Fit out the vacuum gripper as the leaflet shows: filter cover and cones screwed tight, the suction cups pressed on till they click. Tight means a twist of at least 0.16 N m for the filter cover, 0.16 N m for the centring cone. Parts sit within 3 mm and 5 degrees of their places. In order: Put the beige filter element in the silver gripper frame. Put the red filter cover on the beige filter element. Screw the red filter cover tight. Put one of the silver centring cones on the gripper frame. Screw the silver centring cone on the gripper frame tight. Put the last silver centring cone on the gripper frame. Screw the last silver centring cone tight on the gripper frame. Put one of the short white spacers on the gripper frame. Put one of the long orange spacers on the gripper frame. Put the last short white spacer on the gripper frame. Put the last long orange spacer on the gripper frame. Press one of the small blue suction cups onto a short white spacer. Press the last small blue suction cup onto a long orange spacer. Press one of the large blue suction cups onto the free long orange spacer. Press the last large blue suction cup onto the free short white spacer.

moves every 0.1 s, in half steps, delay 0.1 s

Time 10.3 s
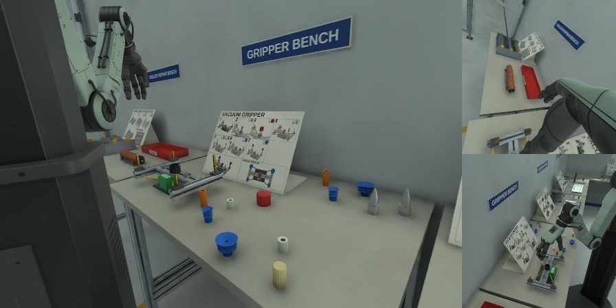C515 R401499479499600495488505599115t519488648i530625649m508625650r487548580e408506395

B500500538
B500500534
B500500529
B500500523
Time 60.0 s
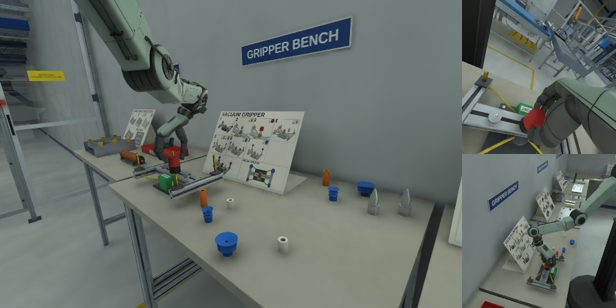C515 R438559460505600501410505457041t519526648i530585650m509585650r487548579e451483394

R502500500500528498500t501512498i500496499m499494498r500500498
R502502502500552500500t502524494i499490498m499488496r500500496
R502502500502562502500t503529492i499486497m499486495
R500500500502564500500t503525493r500500496
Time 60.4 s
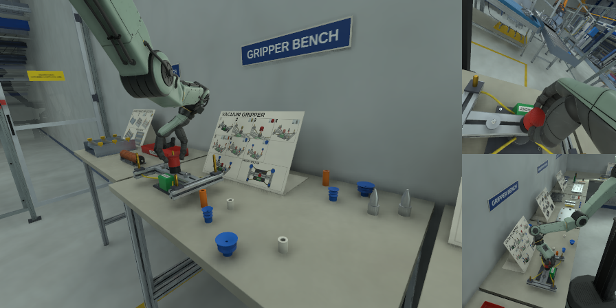C515 R439559461506600499402505482036t520529648i531585650m508584649r487548577e452491384

R500500500500564500500t502524494i498486497r500500497
R500500500500564500500t502521495i498488498m500488497r500500497
R500500500502564500500t502519496i498490498m500490497r500501497
R500500500502564500500t502516496i499492498m500492497r500501497
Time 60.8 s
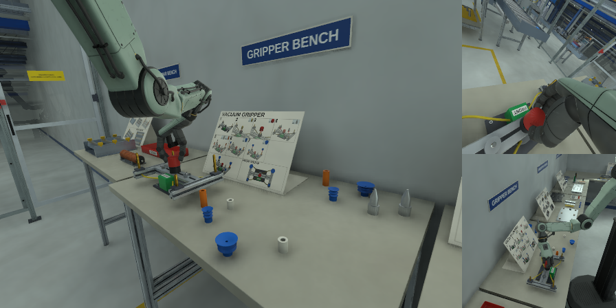C515 R440559462505600496405506531036t519528648i531584650m508583650r487548573e450500369

R500502500502564500500t501513497i499493499m500494498r500501497
R498502500502564500500t501511498i499495499m500495498r500501497
R500502500502562500500t501510498m500495499
R500502500502562500500m500496499r500501498
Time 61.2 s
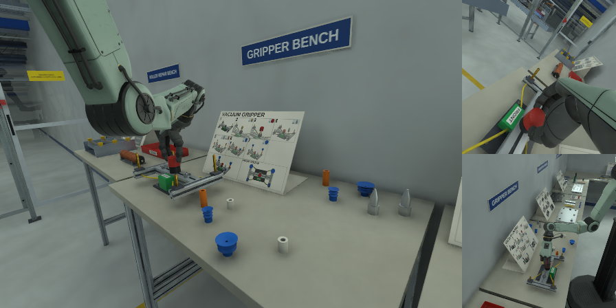C515 R441559462502600495432505573037t520527648i531584650m508583650r487550569e446506355

R500502500500562500500r500502499
R500500500500562500500
R500500500500560498500t501512498m500495498
R498502502502558498500i499494499
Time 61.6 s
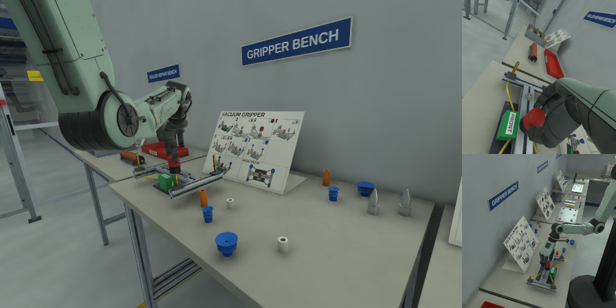C515 R442559461500600494473505596037t520527648i531584650m508583650r487552567e442509346

R498500502502558500500
R500500502500558500500t501513498
R500500502500558498500
R500500502500558498500
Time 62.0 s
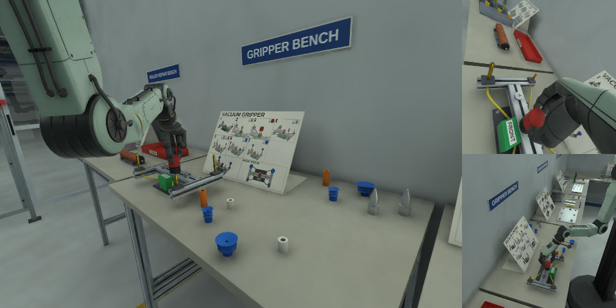C515 R443559460497600495518505598037t519527649i531583650m508582649r487552567e439510343

R500500502500558500500
R500502502500560500500t501512498i499496499m500496499
R500502502500562498500t502511498m500497499
R500502502498564498500t502510498i499497499
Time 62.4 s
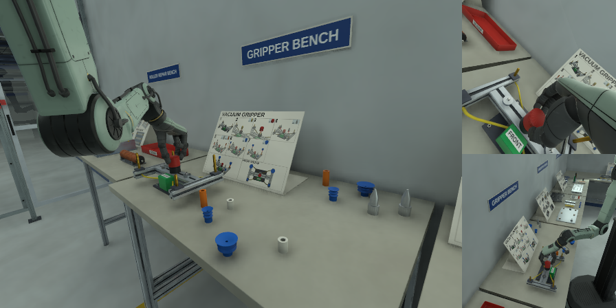C515 R443559459495600497559505580038t518526649i530583650m508582649r487552567e436509348

R500502502498564498500
R500502502498564498500t502512498
R500502502498564500500t503515497i500495499m500495499
R500502502498564500500t503517497i500494499m500494499
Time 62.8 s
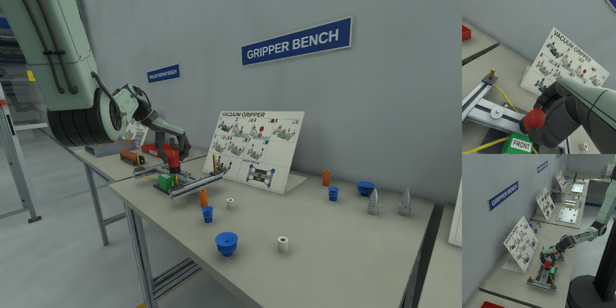C515 R443559457495600500590504543038t518526648i530583649m508583649r487552567e431505359

R502502502498564500500i499494499
R502500502498564500500t503516497
R500500502498564500500t504515497i499495499m500495498
R500502502496564500500t504513498i499496499m500496499
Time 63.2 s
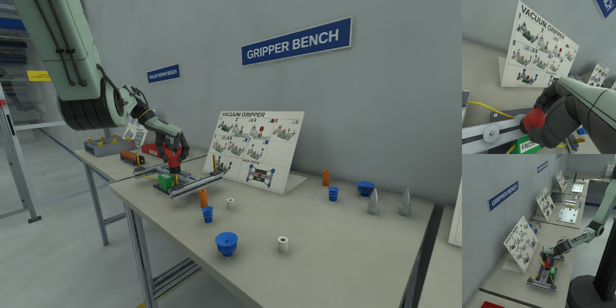C515 R442559456495600503600505495037t518527648i530583650m508582650r487552567e428498373

R502500502496552500500t504512498
R502500502498526500500t504511498m500496499
Ri500496499
hold
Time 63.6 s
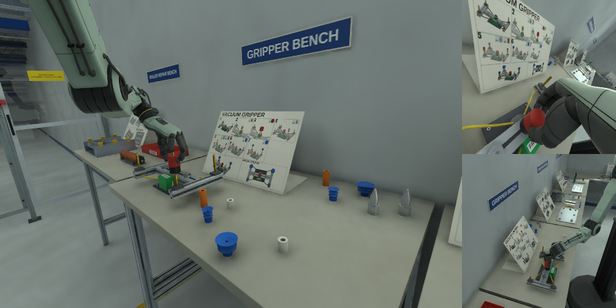C515 R441559456497600504594504466038t518527648i530583650m508583650r487552567e427493381

hold
Rt502507499i499498500m500498499
Rt500501500i499500500m500499500
R502500502498498502500t500499500i500501500m500501500
R502502502498494502500
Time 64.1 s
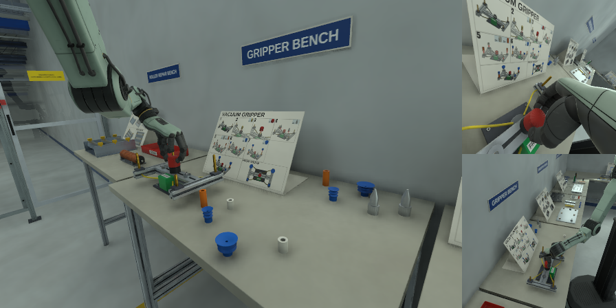C515 R441559456497600504594504466039t518526649i530584650m508583650r487552567e427493381

R502502502498472500500t501499500i500501500m500501500
R502500500498448500500i500502500m500501500
R500500498500438500500t500496500i500505500m500505500
R500500496500436500500t500496500m500507500r500498505
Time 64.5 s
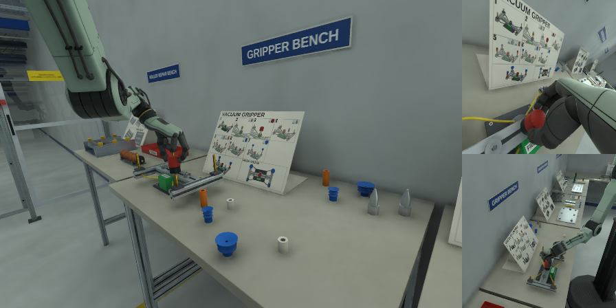C515 R442559457496600501600505493043t519523649i530586650m508585650r487552567e428499372

R500500498500436500500t500496500m500505500r500496508
R500502500500436502500t501500500i500502500r500497508
R498502500500436502500r500499506
R500502498500436500500r500500504
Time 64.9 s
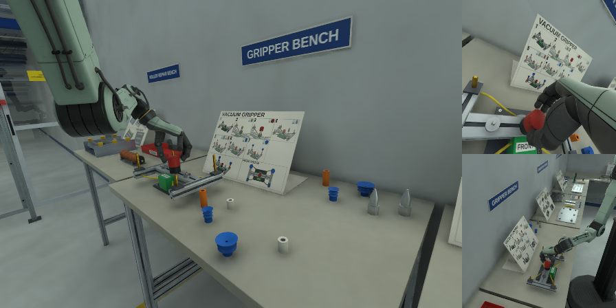C515 R443559458495600499591505541051t519520649i530590650m508591650r487548576e432505358

R500500498500436500500r500500503
R500500498502436502500
R500502500502436502500r500500501
R500502500500436500500
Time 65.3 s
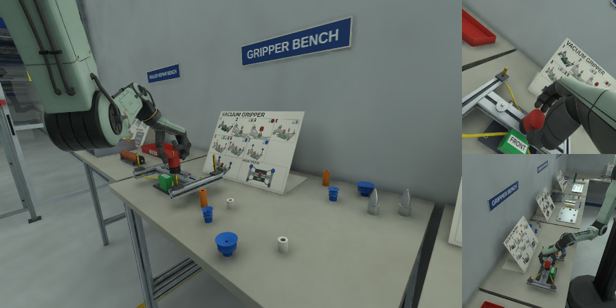C515 R443559459496600497561505579051t519521649i530591650m508591650r487548579e436509347

R500502500500438500500
R500502498500442502500
R500500498500442502500
R500500500500442502500
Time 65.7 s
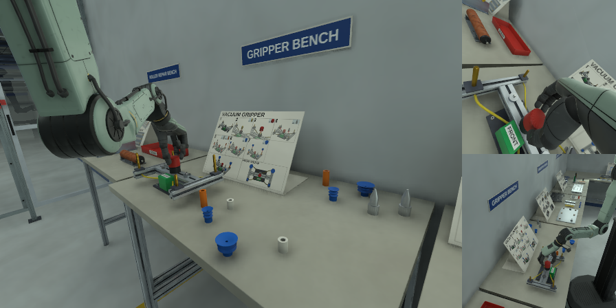C515 R443559460499600495518505598051t519521649i530591650m508591650r487548579e439510343

R500502500500442502500
R500502500500442502500
R500500500500442502500
R500500500498440502500
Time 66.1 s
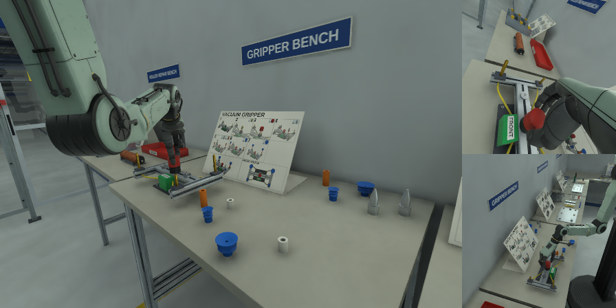C515 R442559461501600495473505596051t519521649i530591650m508591650r487548579e442509347

R500500500498436502500
R500500502498436502500
R500500502498436502500
R502500500498436502500
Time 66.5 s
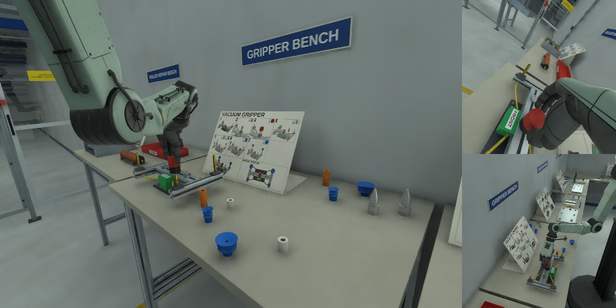C515 R441559462503600496431505573051t519521649i530591650m508591650r487548579e447505358

R500500500498438500500
R500498500498436500500
R500498500498436500500
R500498500498438500500
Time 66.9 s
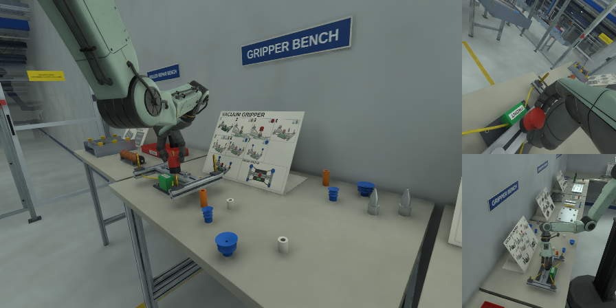C515 R440559462505600498405505531051t519521649i530591650m508591650r487548579e451499372

R500500500498436500500
R500500500498436500500
R500498500498436500500
R500498500498438500500
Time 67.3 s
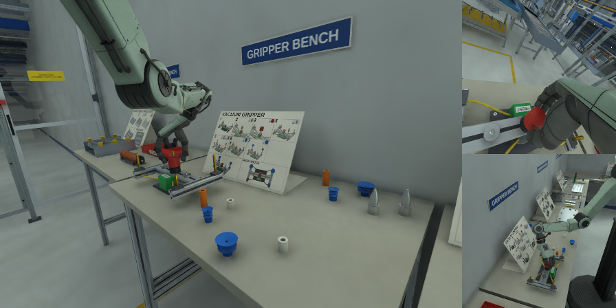C515 R439560461505600500402505482051t519521649i530591650m508591650r487548579e452488387

R500498498498450500500
R500498498498474500500
hold
hold
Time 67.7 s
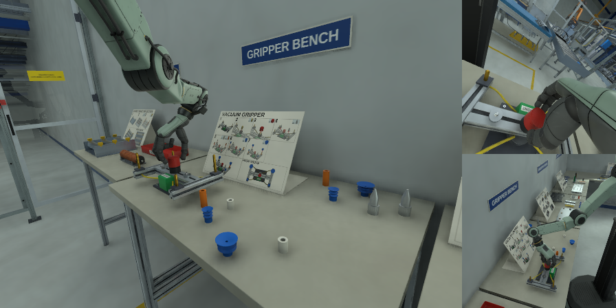C515 R438560460504600501411504454051t519521649i530591650m508591650r487548579e451482394

hold
Rt500503500i500498500m500496500
Rt500505500i500496500m500495500
R500500500500502498500t500505500m500494500
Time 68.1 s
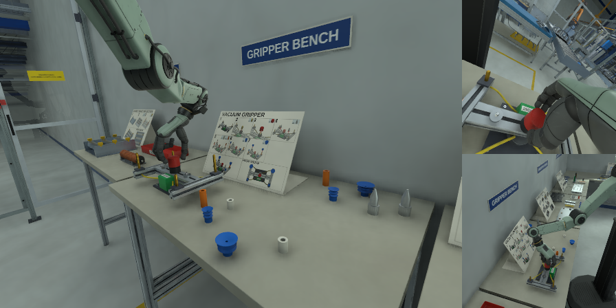C515 R438559460505600501411504454046t519523649i530589650m508588650r487548579e451482394

Rt500504500i501496500m500496500
Rt500504500i501496500
R500500500500506500500t500505499i500498500m500497499
R500500500500530500500t502518496i499493499m500491497r500500497
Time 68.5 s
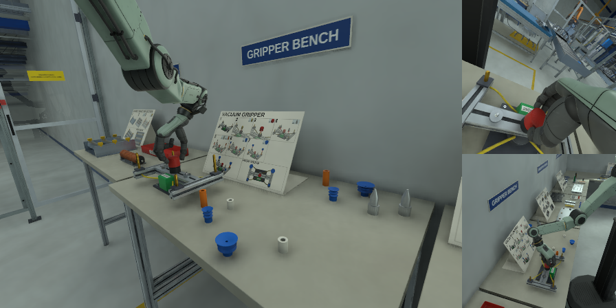C515 R438559460505600501410505456040t519526649i531585650m508585650r487548579e451483394

R500500500502554500500t503528492i498488497m500486495r500500496
R500500498502562500500t502525493i498489497
R500500498500564502500t502523494r500500497
R498500498500564502500t502521495i499490498m499487496r500500497
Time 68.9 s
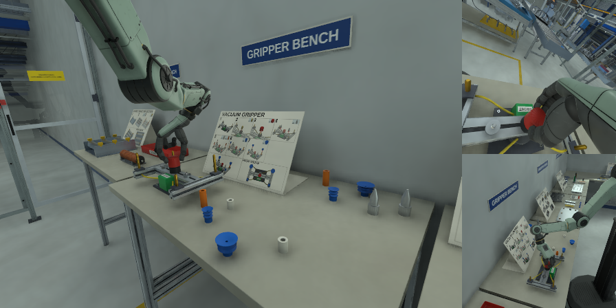C515 R439560461505600498400505500037t519529648i530584649m508584650r487548575e452493380

R498500500502562500500t502519496i499491499m499488497r500500497
R498500500502564500500t502517496i499492499m500490497r500501497
R500500500502564500500t501516497i499494499m500491498r500501497
R500500500500564500500t501513498i500495499m500493498r500501497
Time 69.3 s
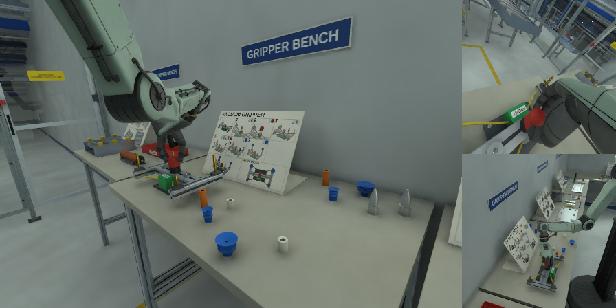C515 R440559461504600496409505542037t520528648i531584650m508583650r487549572e449502365

R500500500500564500500t500511498i500496499m500494498r500501497
R500502502502562500500t500509498i500497499m500495498
R500502502502562498500t500507499i499498500r500501498
R500500500502564498500t500507499i499499500m500496499r500501499
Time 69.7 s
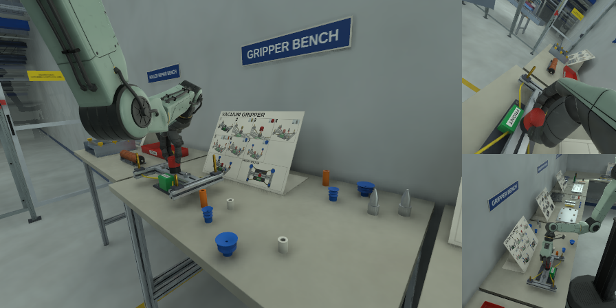C515 R441559461502600495440505580038t520527649i531584650m508584650r487550568e445507353

R500500502502564500500t501510498i499497499m500495498
R500500502500560500500
R500500502500558500500
R500500502502558498500t501513497i500496499m499494498
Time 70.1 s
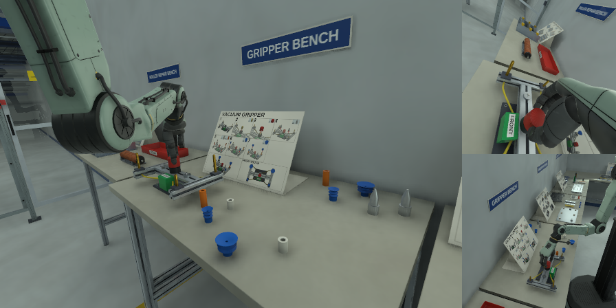C515 R442559461499600494483506598038t520527649i531584650m509583650r487551567e441509345

R500500500502558498500t501517497i499495499m499493498
R500500502502558500500t501518496i499494499m499492498
R500500502500558500500t501518496
R500500502500558498500
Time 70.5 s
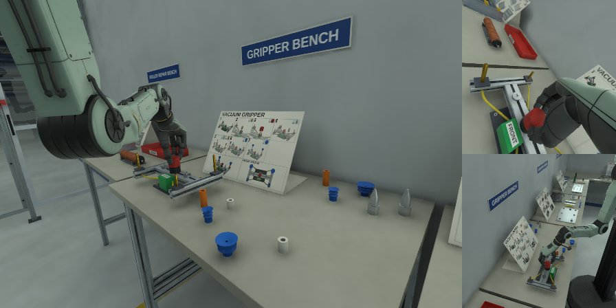C515 R443560459497600496528505596037t520527648i530584650m508583650r487551567e438510343

R500500502500560498500t501516497m500493498r500501500
R500500502500564500500
R500500502498564500500t500514497i500495499m500494498
R500500502498564498500i500496499
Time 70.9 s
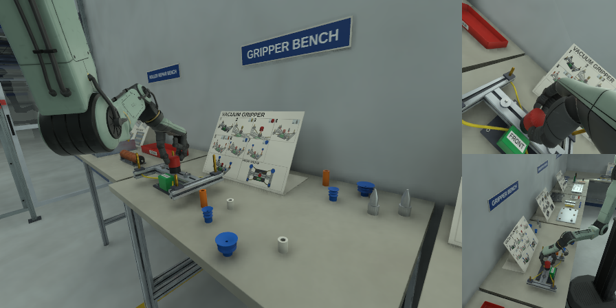C515 R443560458495600498569504572037t519527649i530583650m508583650r487552567e435508350

R500500502498564498500t501513497
R502500502498564500500t502512498i499497500m500495499
R502500502498564500500
R502500502498564500500t502513498m500494498
